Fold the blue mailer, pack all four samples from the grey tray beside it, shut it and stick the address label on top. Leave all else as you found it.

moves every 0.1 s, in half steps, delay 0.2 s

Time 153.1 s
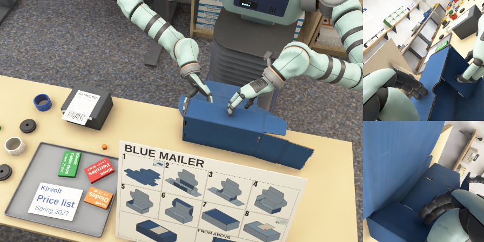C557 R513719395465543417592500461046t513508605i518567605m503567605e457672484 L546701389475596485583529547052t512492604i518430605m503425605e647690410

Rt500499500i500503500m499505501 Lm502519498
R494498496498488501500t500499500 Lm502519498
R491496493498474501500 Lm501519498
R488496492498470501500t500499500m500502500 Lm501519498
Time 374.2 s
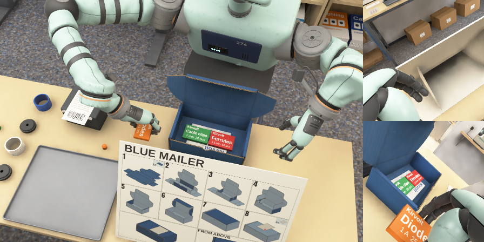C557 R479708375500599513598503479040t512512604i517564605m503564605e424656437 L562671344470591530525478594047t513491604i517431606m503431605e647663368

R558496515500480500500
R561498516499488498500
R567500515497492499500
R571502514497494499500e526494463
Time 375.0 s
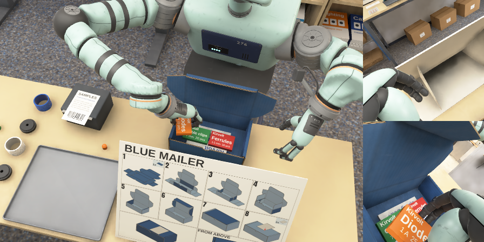C557 R507709379497599511600503502040t512512604i517564605m503564605e433655422 L562671344469591530525478594047t513491604i517431606m503431605e647663368

R542512506497498499500
R527518508496498500500
R518528508493502499500e506512489
R514538507493504499500
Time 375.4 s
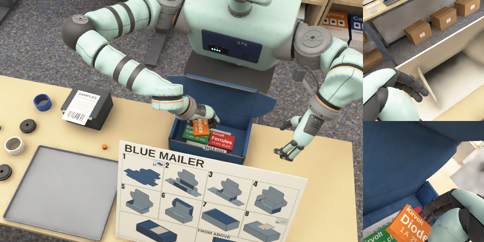C557 R518712380497599510600503505040t512512604i517564605m503564605e439655414 L562671344469591529525478594047t513491604i517431606m503431605e647663368

R507538506493504499500
R500534504
R498530505
R498526505e502514495
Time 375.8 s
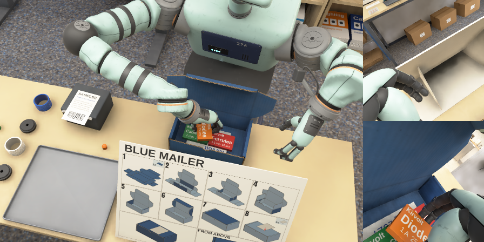C557 R521721380497600505600502503040t512512604i517564605m503564605e440658412 L562671344469590530525478594047t513491604i517431606m503431605e647663368

R499524503
R501520502
hold
hold
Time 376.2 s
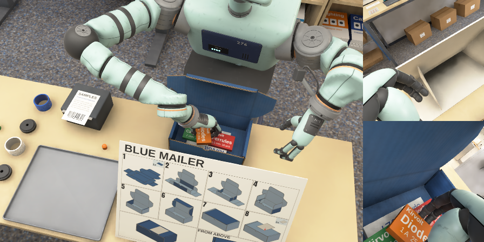C557 R521727381498600505600502503040t512512604i517564605m503564605e440661411 L562671344469591529525478594047t513491604i517431606m503431605e647663368

R499498503
hold
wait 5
R499500503t501508499i500496499m500498500
Rt499500500i500499500m500499500
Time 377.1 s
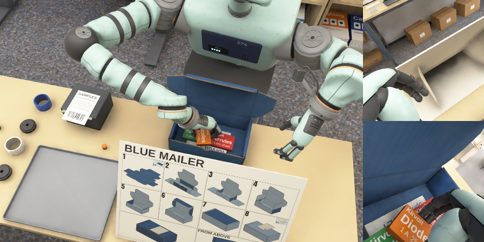C557 R521728381498600505600502503040t512512604i517564605m503564605e440662411 L562671344469591530525478594047t513491604i517431606m503431605e647663368

R498496501t500499500i500501500m500501500
R500488500t500499500i500501500m500502500
R501470502t500498500i500502500m500503500
R496450502t500498500i500503500m500503500
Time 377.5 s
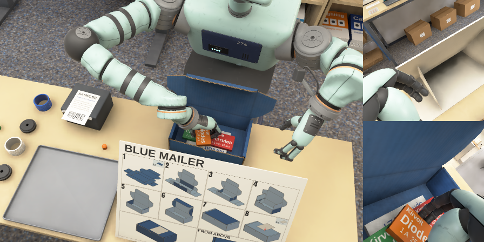C557 R521728380498600505600502503043t512510605i517565605m503566605e440662411 L562671344469591530525478594047t513491604i517431606m503431605e647663368

R490440498502500499500t500493500i500509500m500508500
R483438496506500500500t501494500
R473442492509506501500t501496500e492472518
R460448488507514501500
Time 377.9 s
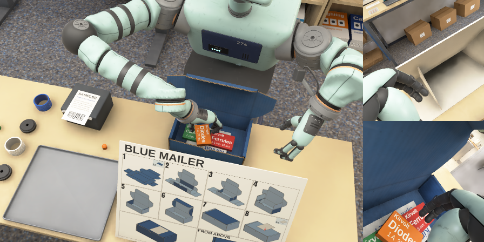C557 R519717380498600506600502503054t512506605i517572605m503572606e439658413 L562671344469591529525478594047t513491604i517431606m503431605e647663368

R445456488504524500500
R429462491504532498500
R416464490502534499500t500501500
R412466491503534501500
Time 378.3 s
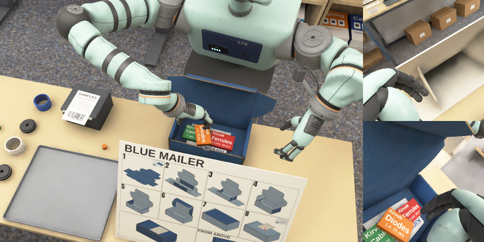C557 R509707378499599511599502489059t513503605i518575605m503575605e436652420 L562671344469590530525478594047t513491604i517431606m503431605e647663368

R420470494503536501500
R433472495503536501500
R448472500502536499500
R458474504500536500500e489484546
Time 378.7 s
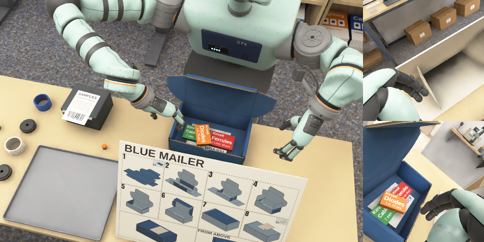C557 R493701376502599512594502466058t513504605i518575605m503575605e427650434 L562671344469590530525478594047t513491604i517431606m503431605e647663368

R464476506500534500500
R467478505501534502500
R471478503501536502500
R473476503500536500500
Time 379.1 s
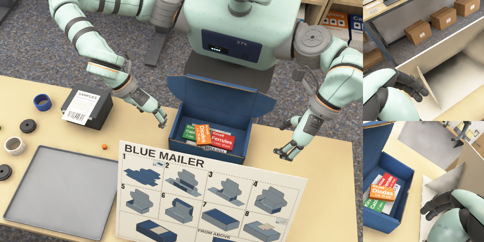C557 R483696377507599512579502439058t513504605i518575605m503575605e424648445 L562671344469591530525478594047t513491604i517431606m503431605e647663368

R477476503500534500500
R482476503500536500500
R486476504500536500500
R492478501500534500500
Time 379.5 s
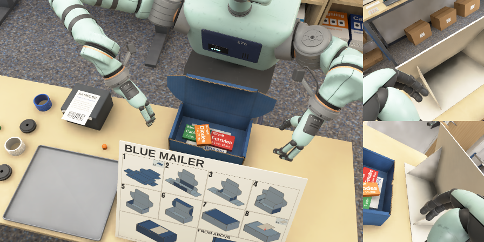C557 R477691378509599510560502420058t513504605i517575605m503575605e423646453 L562671344469591530525478594047t513491604i517431606m503431605e647663368

R496480502500536500500
R501480502500536500500
R503480501500536500500
R503482501500536500500e511480500
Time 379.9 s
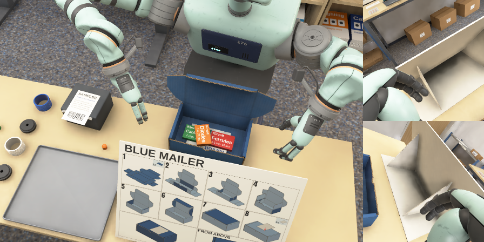C557 R476687378512599507536502407058t513504605i517575605m503575605e423644457 L562671344469591530525478594047t513491604i517431606m503431605e647663368

R503482503500534500500
R503482503500534500500
R505482502500536500500
R505486502500534500500
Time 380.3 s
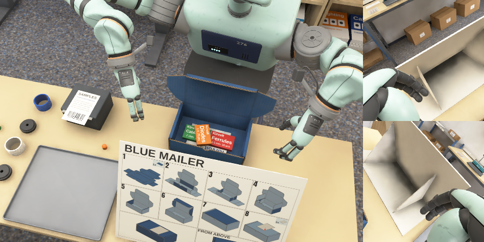C557 R478683378514599504510502400058t513504605i517575605m503575605e425640458 L562671344469591530525478594047t513491604i517431606m503431605e647663368

R503490501500520500500
hold
R499498503500502500500
hold
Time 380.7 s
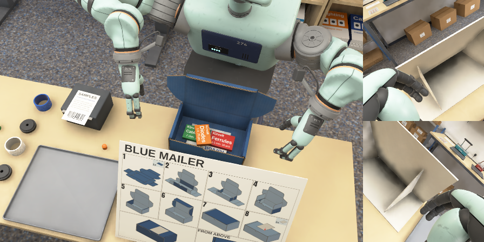C557 R479681378514599501490503401058t513504605i517575605m503575605e427637457 L562671344469591529525478594047t513491604i517431606m503431605e647663368

hold
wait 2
R503498503
hold
hold
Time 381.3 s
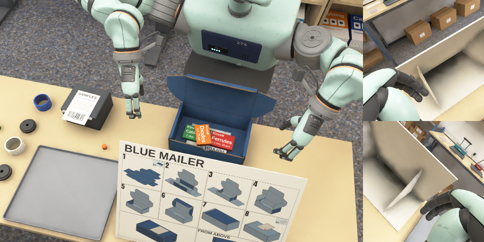C557 R479681378514599501489503401058t513504605i517575605m503575605e427637457 L562671344469591529525478594047t513491604i517431606m503431605e647663368

hold
B496501500
B485502500
B471504500
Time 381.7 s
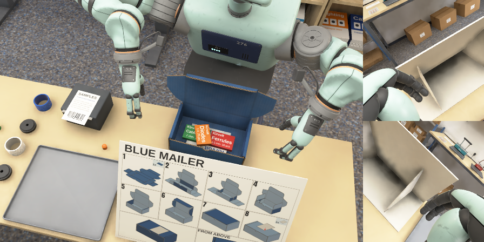C557 R479681378514599501490503401058t513504605i517575605m503575605e427637457 L562671344469591530525478594047t513491604i517431606m503431605e647663368

B457506500
B449507499
B446507499
B448507500
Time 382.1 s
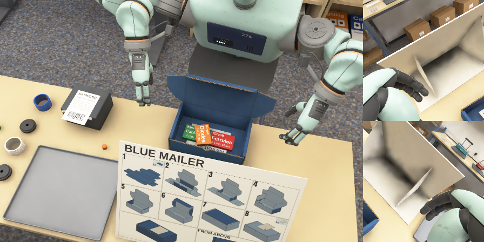C557 R486682391514599501490503401058t513504605i517575605m503575605e432637468 L569671357470591530525478594047t513491604i517431606m503431605e653663379

B456506500
B469504500
B485502500
hold
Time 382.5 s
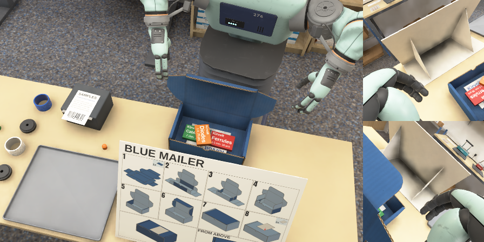C557 R496681411514599501489502401058t513504605i517575605m503575605e442637487 L579671377469591529525478594047t513491604i517431606m503431605e662663398

hold
hold
hold
hold
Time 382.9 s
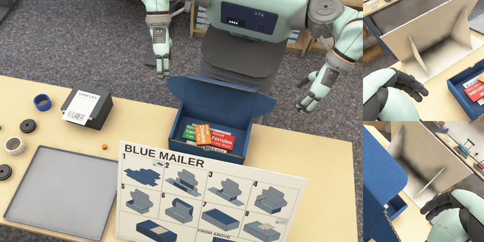C557 R496682411514599502489503401058t513504605i517575605m503575605e444637490 L579672377470590530525477594047t513491604i517431606m503431605e664663401

hold
hold
R499502498t500501500i500498500m500499500 L484512513491504495500t500498500i500501500m500501500
R499504498t500507500i500493500m500493500 L470524532481508491500t500494500i500505500m500505500
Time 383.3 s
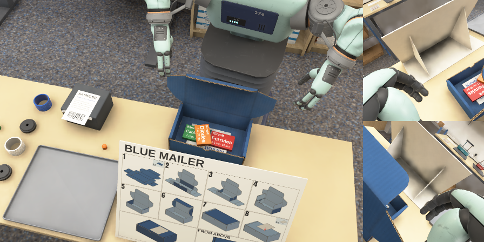C557 R496681412514599501489502401058t513504605i517575605m503575605e444637491 L579671378469591529525478594047t513491604i517431606m503431605e664663402

R498508501t500512500i500488500m500488500 L468528537478510490500
R501510502498498501500t500501500i500499500m500498500 L471530534478510488500t500495500i500505500m500505500
R502512499t500505500i500497500m500499500 L475532528479510487500t500496500i500504500m500501500
R504516498t500501500i500497500m500497500 L479532522480510489500t501484497i500512498m501505499
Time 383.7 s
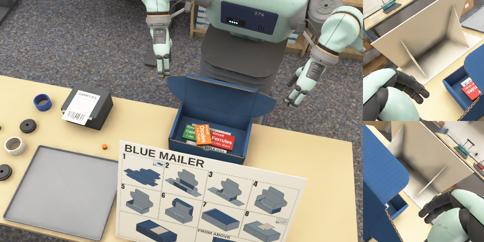C557 R496683411514599501490503401042t513511605i517566605m503566606e444637490 L574677384477596519529488595038t513486604i517436606m503435605e661663399

R504518500t500504500i500495500m500495500 L485532515483510490500t500498500i500503499m500501500
R504518500t500501500i500499500m500498500 L489532511486508493500t500503500i500497500m500501500
R504522500t500506499i500497499m500499499 L492532508492504497500t499507501
R502526499t500501500i500498500m500498500 L495530504
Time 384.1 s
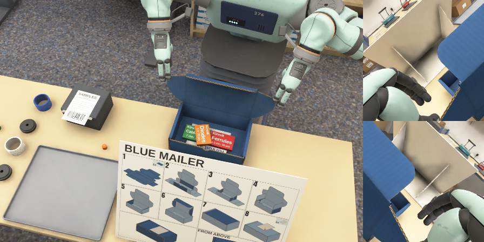C557 R497687411514599501490502401038t513513605i517564605m503564606e444638489 L569685387487599506535499594025t513478604i517443605m503438605e656665396

R504530500t500502500 L495530504e492530492
R505534502t500507499i500495500m500496500 L495530504
R506538504t500501500i501500500m501500500 L497532503
R508536503i500501500m500501500 L500530504
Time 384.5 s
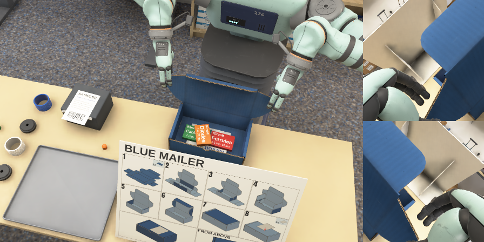C557 R497694410514599501490502400033t513516604i517562605m503562605e443639487 L568693388487599504536501593032t513483604i517438605m503438605e655669394

R506522504m500501500 L500516504
L502504504
hold
hold
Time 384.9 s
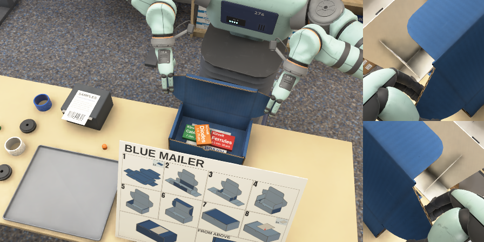C557 R498701410514599501490502400032t513517604i518562605m503562605e443641485 L567698388487599504536501593032t513483604i517438605m503438605e655673394

hold
hold
L501496502
L502494504
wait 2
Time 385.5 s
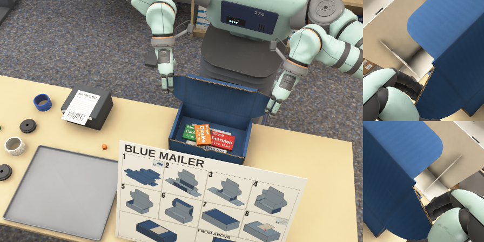C557 R498701411514599501490502400032t513517604i517562605m503562605e443641485 L568698388487599504536501593032t513483604i517438605m503438605e655673394

hold
Rt500505500i500495500m500495500 L501498502t500495500i500505500m500505500
hold
Rt500505500i500495500m500495500 Lt500495500i500505500m500505500
Rt500504500i500495500m500495500 Lt500496500i500505500m500505500
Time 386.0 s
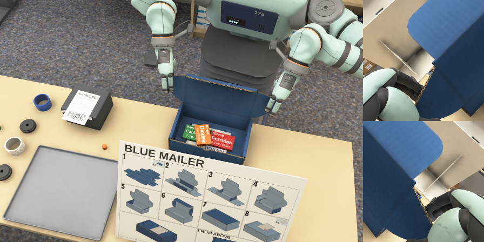C557 R498701411514599501490502400028t513519604i517559605m503560605e443641485 L568698389487599504536501593028t513481604i517441605m503441605e655673394

Rt500504500i500495500m500495500 Lt500496500i500505500m500505500
Rt500504500i500495500m500495500 Li500505500m500505500
Rt500504500i500495500m500495500 Lt500496500i500505500m500505500
Rt500504500i500495500m500495500 Lt500496500i500505500m500505500
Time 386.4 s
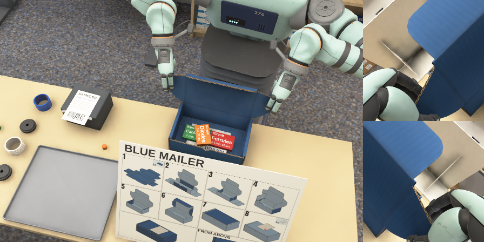C557 R498701411514599501490502400016t513524604i517553605m503553605e443641485 L568698389487599504536501593016t513476604i517447605m503447605e655673394

Rt500504500i500495500m500494500 Lt500496500i500506500m500505500
Rt500504500i500495500m500494500 Lt500496500i500506500m500505500
Rt500505500i500494500m500494500 Lt500496500i500506500m500505500
Rt500505500 Lt500496500m500505500
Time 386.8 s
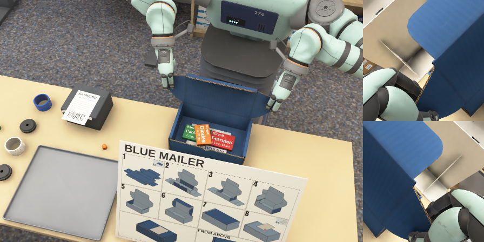C557 R498701411514599501490502400005t513529605i517547606m503547606e443641485 L568698389487599504536501593006t513471604i517453606m503453605e655673394

Rt500501499i500498499m500499499 Lt500499500m500501500
Rt500505498i500496498m500499499 Lt500495498i500505498m500500499
Rt500510496i500494497m500498498 Lt501491496i500507497m500501498
Rt501512496i500494497m500497499 Lt501488496i499508497
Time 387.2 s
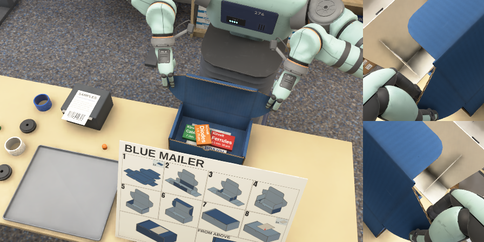C557 R498701411514599501490502400000t513530605i518544606m503543605e443641485 L568698389487599504536501593001t513470605i518456606m503457605e655673394

Rt501512496i499495497 Lt501490496m500502499
Ri499495497 Li499508497
R501498502500498500500 Lt501490497
L502496504
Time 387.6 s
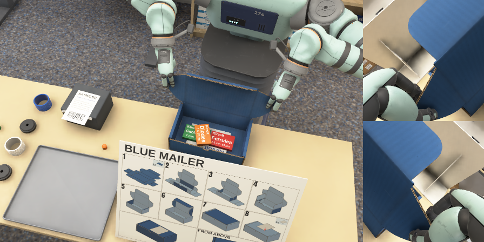C557 R498701410514599501490502401000t513530605i517542605m503541605e443641485 L568698388487599504536501593000t513468604i517457606m503457604e655673394

hold
hold
hold
R500496500497494499500 L498494496498510501500
R498496496496486500500 L494494492496522502500
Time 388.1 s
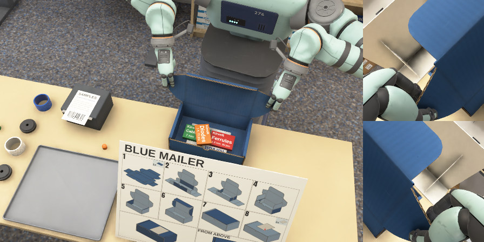C557 R498701410514599501491502400000t513530605i517542605m503541605e443641485 L568698389487599504536501593000t513469604i518457606m503458604e655673394

R499496492496484500500 L494496490496526502500
R499496492496484500500 L496498491495524504500
R501496493494482500500 L496498491495524504500
R503496492493482499500 L496496491496526502500e503536503
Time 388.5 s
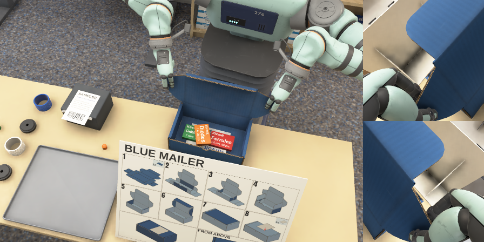C557 R498701409514599500499500400000t513530605i517542605m503541605e442643486 L567697387487599504548503588000t513469604i518457606m503458604e656677395

R501496493495480498500 L494496492497526503500
R501498491497476497500 L494498492495524504500
R502498490495476498500 L492498492495524504500
R504496490495476498500 L493496494498524505500
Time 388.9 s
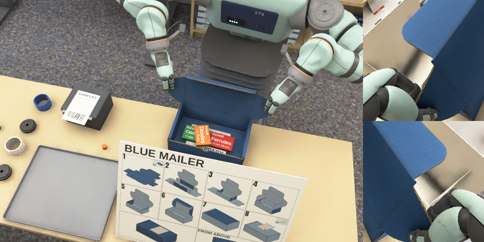C557 R497701407515599498513496401000t513530605i517542605m503541604e441645486 L566697385485599504564507577000t513469604i518457606m503458604e658683396

R504496490495474498500 L491496495498526505500
R504496490495474498500t501512496i500496498 L491496495498526505500
R506498489496476495500 L490498496499524507500
R508498488495476493500 L485498495499524509500
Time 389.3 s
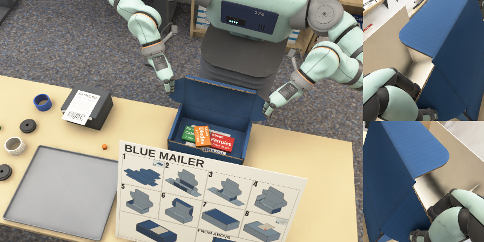C557 R497701405517599498529493405000t513530605i517542605m503540604e440647486 L565697383483599504575510565000t513469604i518457606m503459604e659689397

R508498488492476492500 L484498494499524509500e479540496
R508498488494478492500 L485498495499522507500
R506500493496486495500 L491498499498514505500
hold
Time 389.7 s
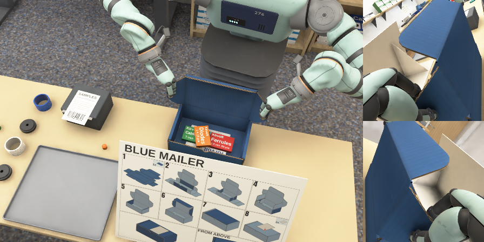C557 R498701401521598497548487413000t512530605i518541605m503541605e439650483 L562697381478597506586516548000t512469604i518457605m503458604e657696397

hold
R506498498500492496500 L494498500502508504500
R509498490500482494500e503512475 L488500496504516505500
R510500487499480492500 L484502494505520507500
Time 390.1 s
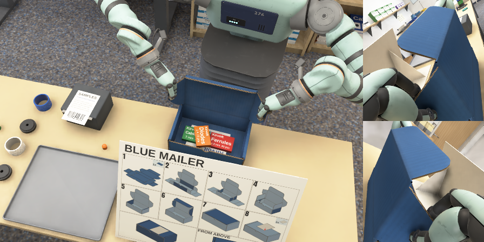C557 R498701400523597496553484416000t512530605i518541605m503541605e439651482 L561697381477597507589518543000t512469604i518458605m503457604e655698397

R512500486499480492500 L482500494503520507500
R512500488501480491500t503512496i500498498m501498498 L481500497505520507500
R513500490502480490500 L482500499507520506500
R513502490505480491500e505536461 L484500498509520505500
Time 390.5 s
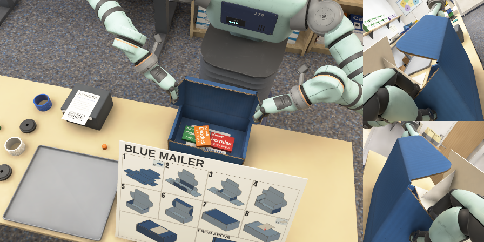C557 R500701397528596500563481425000t512530605i518541605m503542605e439655477 L558697379474596512593522531000t512469604i518458605m503456605e651702395

R515504489505480491500 L484502498509520505500t504490496i499505498m501505498
R515506489505482491500e507544460 L483502496510518504500
R513506490507482491500 L484502498512518504500
R511508491509482490500t505513496m500496498e513546458 L485502500512518504500
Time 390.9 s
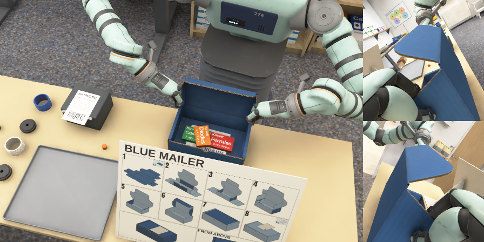C557 R502701394534594507573479434000t511530605i518541605m504543605e440661470 L555698379472594522595524517000t511469604i518458605m503456605e646704394

R510510492511484491500e515550459 L486504497513516501500
R507510491514488492500 L491506493516512498500
R504510490518494490500t506513496e518538464 L493506494518506497500
R502512488520498491500e518550464 L494508492520502496500
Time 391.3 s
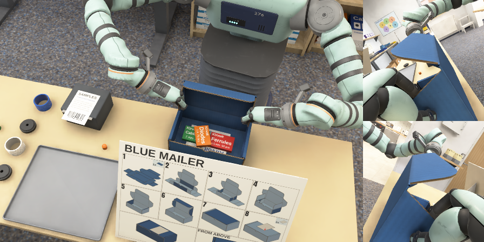C557 R504703391538591518579478443000t511529605i518541605m504543605e443669462 L552699378474590534597525507000t511470604i517459605m504456605e640705392

R497514488519498494500e519552468 L494510490520502496500
R500508494511500495500t507514496i499498499 L493504494514502496500
Lt505489497i500503499m500506497
R502500506
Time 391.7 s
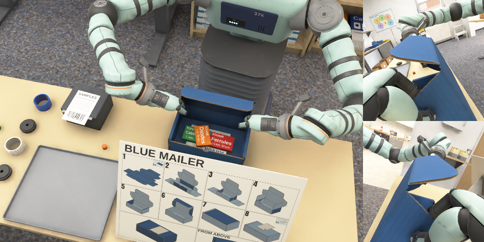C557 R504705389541585532581482444001t511529605i518541605m504543605e446677455 L551701375478585548597522507000t511470604i517459605m504456605e637704391

hold
hold
R503502503502500499500 L499500503
R504504498507500497500e512520486 L497502499506498498500
